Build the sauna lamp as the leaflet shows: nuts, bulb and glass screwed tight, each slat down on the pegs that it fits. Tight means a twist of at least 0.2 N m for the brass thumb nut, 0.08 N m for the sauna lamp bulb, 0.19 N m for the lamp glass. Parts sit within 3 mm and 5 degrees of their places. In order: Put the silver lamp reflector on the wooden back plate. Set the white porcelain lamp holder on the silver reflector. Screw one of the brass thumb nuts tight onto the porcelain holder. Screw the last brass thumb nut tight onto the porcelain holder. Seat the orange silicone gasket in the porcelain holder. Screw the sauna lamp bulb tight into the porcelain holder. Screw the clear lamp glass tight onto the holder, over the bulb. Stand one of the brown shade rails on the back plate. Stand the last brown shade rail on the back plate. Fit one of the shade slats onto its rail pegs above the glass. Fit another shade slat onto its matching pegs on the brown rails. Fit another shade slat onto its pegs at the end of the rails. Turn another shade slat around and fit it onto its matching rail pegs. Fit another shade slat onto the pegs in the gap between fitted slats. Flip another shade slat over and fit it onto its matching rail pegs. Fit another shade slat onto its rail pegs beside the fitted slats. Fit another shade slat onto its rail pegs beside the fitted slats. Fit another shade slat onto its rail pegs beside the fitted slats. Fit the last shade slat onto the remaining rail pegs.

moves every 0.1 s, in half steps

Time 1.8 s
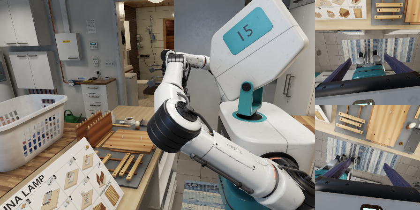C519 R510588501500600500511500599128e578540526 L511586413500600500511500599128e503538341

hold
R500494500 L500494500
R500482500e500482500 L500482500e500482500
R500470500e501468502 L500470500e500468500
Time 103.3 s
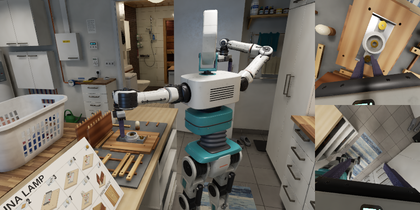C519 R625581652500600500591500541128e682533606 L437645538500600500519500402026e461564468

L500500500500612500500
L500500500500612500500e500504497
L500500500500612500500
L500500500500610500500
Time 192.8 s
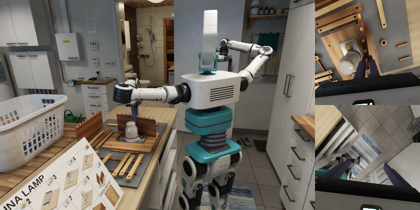C519 R625581652500600500591500541128e682533606 L457631553500600500541500591014e454560478

hold
hold
L499502498500500500520
hold
hold
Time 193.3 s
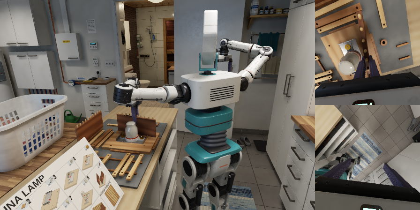C519 R626581652500600500591500541128e682533606 L457631553500600500541500591022e454560478

L500502500
hold
hold
hold
hold
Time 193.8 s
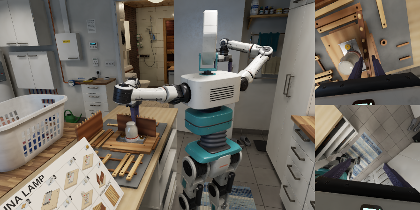C519 R625581652500600500591500541128e682533606 L457631553500600500541500591034e454560478

L500486500
L500468500
L500442500
L497420500
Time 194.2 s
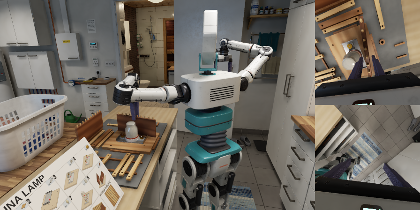C519 R625581652500600500591500541128e682533606 L457621553500600500541500591034e454561478

L491424495500496500500
L482442486499486498496e499506498
L459480471499464498500e520488474
L435520457500442500492
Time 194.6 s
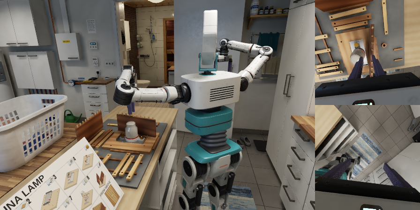C519 R625581652500600500591500541128e682533606 L450613548500600500522500598026e456560476

L420540443500430500500
L413546438500424500496
L411550438498420501500
L408552438498420501495
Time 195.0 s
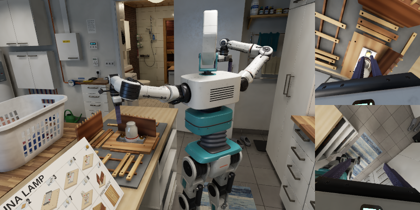C519 R625581652500600500591500541128e682533606 L431623535501600500463500593017e465553468

L409554436500420503500
L411554438500422503492
L412556439500424503500e488510507
L413560441498426501493
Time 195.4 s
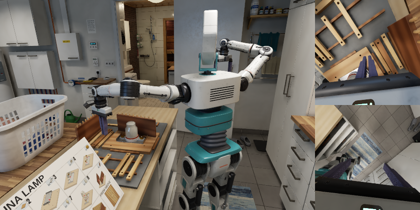C519 R625581652500600500591500541128e682533606 L411636520501600500417501556000e464553469

L422560446498432501500
L437556458500442503500
L462544477500466503500
L485532491
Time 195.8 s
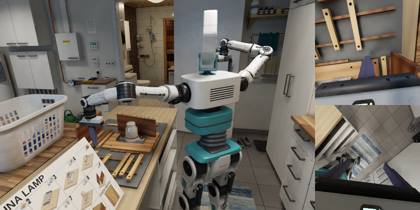C519 R625581652500600500591500541128e682533606 L400647512501600500403501524000e459556472

L497518500
hold
hold
hold
hold
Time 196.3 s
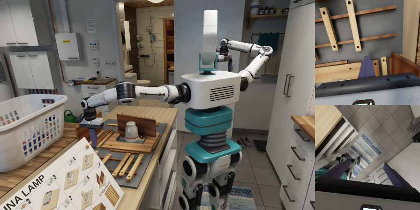C519 R625581652500600500591500541128e682532606 L400648512500600500403500524000e459557473

hold
hold
L498512501500498500500
L498522501
L499526506
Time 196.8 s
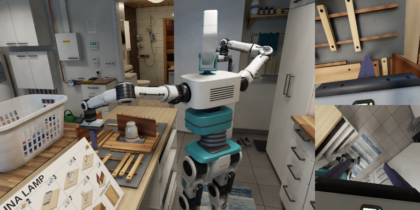C519 R625581652500600500591500541128e682532606 L400651513500600500403500523000e458557473

L500522510
L505514516
L507506525
L507502532
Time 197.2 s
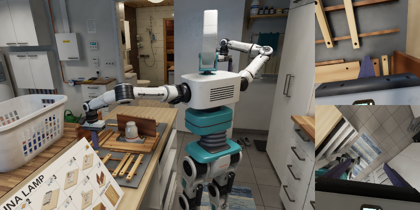C519 R625581652500600500591500541128e682532606 L401654517500600500403500523000e457559475

L507500532
L508500529
L508500529
L508500529
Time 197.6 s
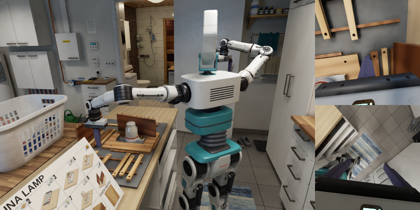C519 R625581652500600500591500541128e682532606 L402654524500600500403500523000e455560477

L508500529
L507500528
L506500523
L502488509
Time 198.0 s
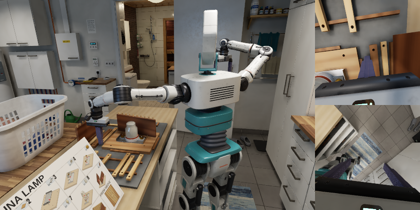C519 R625581652500600500591500541128e682532606 L404653529500600500403500524000e454562479

L502480499
L498476494
L498476494
hold
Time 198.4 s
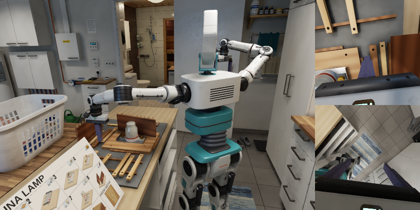C519 R625581652500600500591500541128e682532606 L403648528500600500403500523000e455560477

L500496500
hold
hold
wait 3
L498488501
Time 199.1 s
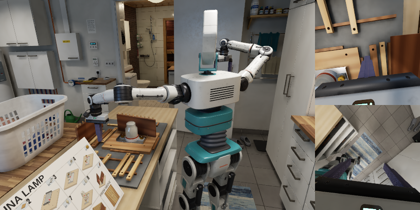C519 R625581652500600500591500541128e682532606 L403648528500600500403500523000e455560477

L497470505500500500514e500506497
L485444517500500500508
L472426532500500500512
L462412542
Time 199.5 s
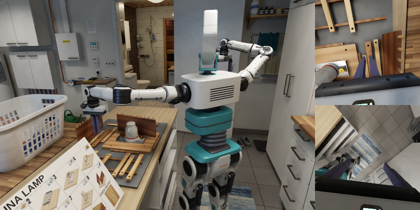C519 R625581652500600500591500541128e682532606 L399634533500600500403500523014e453562479

L459406545500502500504
L466426537
L475450527
L479458524
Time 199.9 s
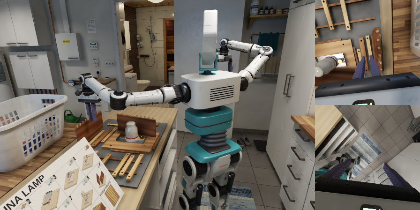C519 R625581652500600500591500541128e682532606 L392619541500600501403500524018e446572491

L480460523
L477468526498498501519e481516560
L473480531e486496560
L469488535e488488560
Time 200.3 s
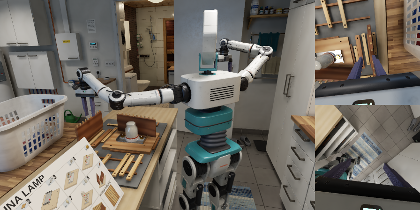C519 R625581652500600500591500541128e682532606 L386612547501600500403500523037e442576504

L470496533e490490556
L480508520e496496531
L492520509
L497516502501502502504
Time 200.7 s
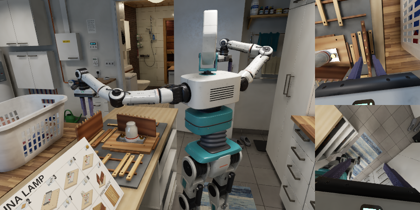C519 R625581652500600500591500541128e682533606 L383615551500600500403500524037e440575512

L498506501500502500500
hold
hold
L500500500500500500497
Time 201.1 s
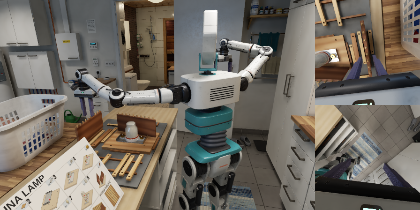C519 R625581652500600500591500541128e682532606 L383615551500600500403500524041e440575512

L500500497
hold
L500500500
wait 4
L501502502
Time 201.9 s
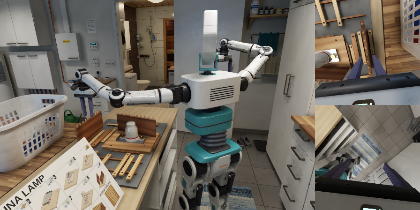C519 R625581652500600500591500541128e682532606 L383615551500600500403500524038e440575512

L501506504
L501518502
L501532502
L500550500500498500500
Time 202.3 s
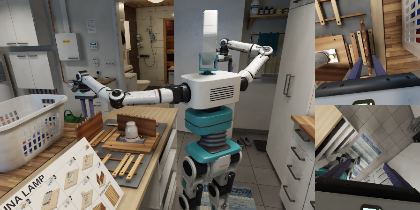C519 R625581652500600500591500541128e682532606 L383619552500600500403500524038e441576510

L499564498
L499556498
L500536500
L500516500
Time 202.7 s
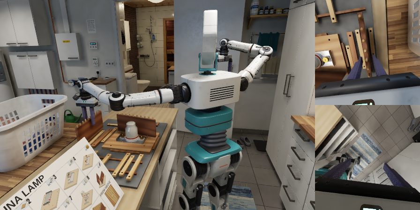C519 R625581652500600500591500541128e682533606 L383631552500600500403500524038e441578507

L500504500
hold
L500500500500500500462
hold
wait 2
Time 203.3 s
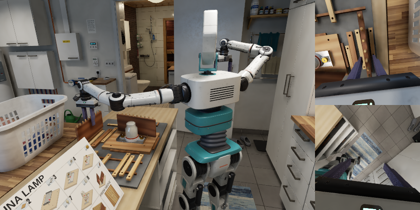C519 R625581652500600500591500541128e682533606 L383631552500600500403500523034e441578507

hold
hold
hold
hold
L500486500
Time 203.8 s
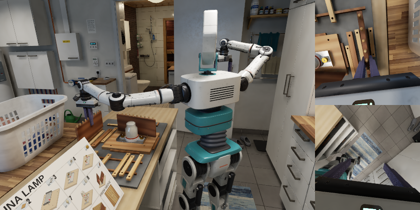C519 R625581652500600500591500541128e682532606 L383631552500600500403500524014e441578507

L502472499
L511458491501496502500
L523454477500490500500
L544464453500478500500
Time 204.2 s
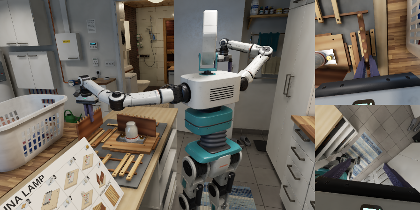C519 R625581652500600500591500541128e682532606 L385623549500600500402500520014e442577504

L565480434500468500500
L582488423502462499500
L592490420500456497500e562456385
L599492425500446497500e569464397
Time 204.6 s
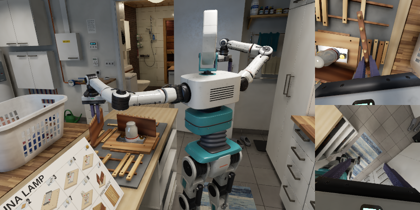C519 R625581652500600500591500541128e682532606 L402620533499600500400499491014e453568479

L602496433500438497500e575468411
L606498437500434497500e583472417
L605498443500430497500e586476428
L599498451500416497500e583482440
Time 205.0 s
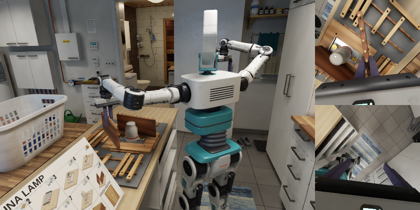C519 R625581652500600500591500541128e682532606 L425620519499600500417499444014e471561460

L590500462500404497500e575482454
L581500480500402497500e564478468
L570500496502410499500e550480479
L549508505502436499500e530488489
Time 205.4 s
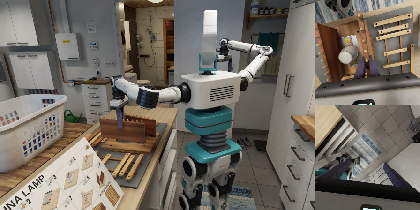C519 R625581652500600500591500541128e682532606 L444620514499600500476500403014e486557452

L529518508500462497500
L512526506499482498500
L501526502500496500500
L500514500
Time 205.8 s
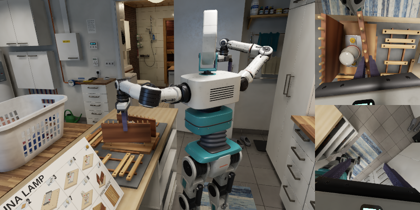C519 R625581652500600500591500541128e682532606 L447625515500600500493500400014e487556452

L500502500
hold
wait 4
L500500500
L499502498
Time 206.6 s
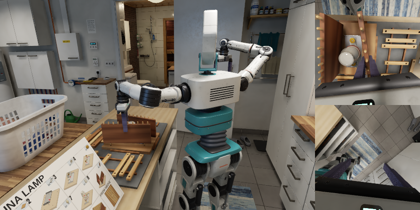C519 R625581652500600500591500541128e682532606 L447626515500600500493500400014e487556452

L499506498
L500510500
L503512500
L502514499
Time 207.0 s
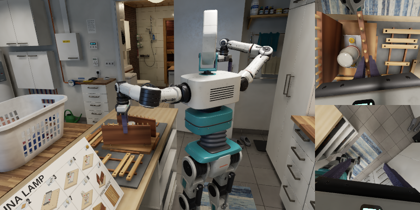C519 R625581652500600500591500541128e682532606 L447628515500600500493500400014e487556452

L500514500
L500510500
L500506500
hold
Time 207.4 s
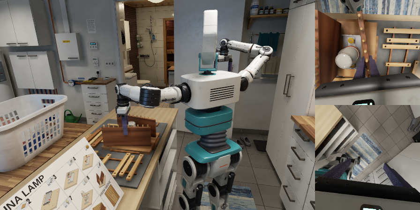C519 R625581652500600500591500541128e682532606 L447631515500600500493500400014e487556452

hold
hold
L500502500500500500520
hold
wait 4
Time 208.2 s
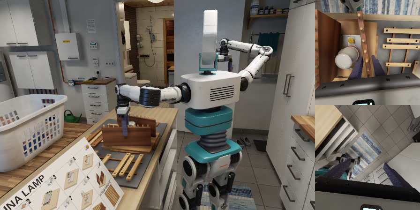C519 R625581652500600500591500541128e682532606 L447631515500600500493500400034e487556452

hold
hold
L500488500
L500472500
L500446500e502500499
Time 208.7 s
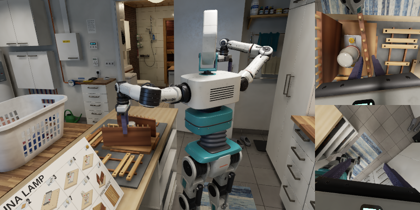C519 R625581652500600500591500541128e682532606 L447626515500600500493500400034e488556452

L498426501e498498501
L495422507e491490507
L490434516e475490514
L475470533499502498500
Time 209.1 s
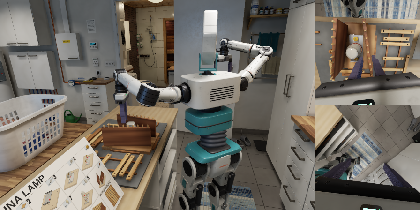C519 R626581652500600500591500541128e682533606 L445611518500600500493500400034e485555453

L455504550499506498500
L441526567500506500500
L433536580501506502500
L431540584501506502500
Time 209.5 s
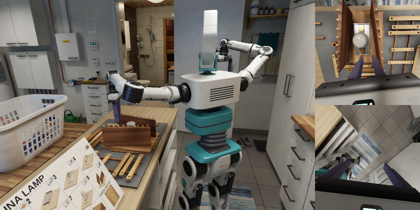C519 R625581652500600500591500541128e682533606 L432617533501600500488500401034e468555464

L430540586501506502500
L430540586501506502500
L434542587500506503500
L446544593500508503500
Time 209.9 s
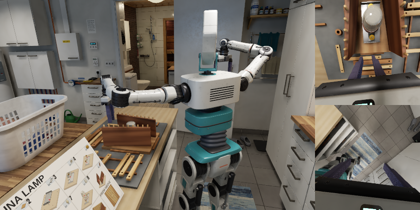C519 R625581652500600500591500541128e682533606 L417626552501600500483500401034e450566483

L460544598501508502503
L476546603501506502500
L493546605501506504500e476560595
L511546605501506504500e486546590
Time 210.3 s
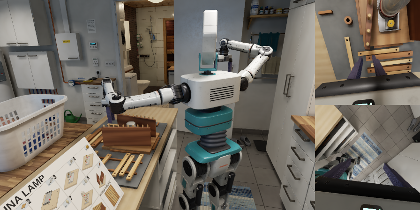C519 R625581652500600500591500541128e682532606 L414636575501600500478500402037e442582504

L525544603501506504495
L529542589501504502500
L526538571501504502500
L516532543
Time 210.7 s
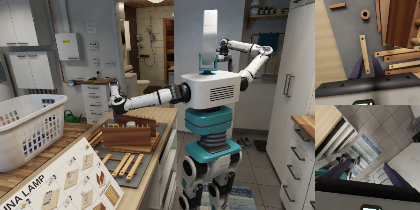C519 R625581652500600500591500541128e682532606 L419646593500600500475500403032e441590521

L508528517
L502516503
hold
hold
hold
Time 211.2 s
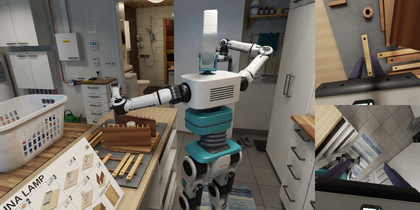C519 R625581652500600500591500541128e682532606 L420648594500600500475500403032e442591523

hold
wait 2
L500510500
L500520500
L498524501
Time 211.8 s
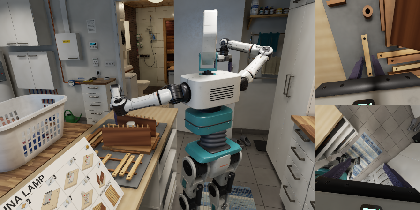C519 R625581652500600500591500541128e682532606 L420651594500600500475500403032e442592522

L498520501
L500512500
hold
hold
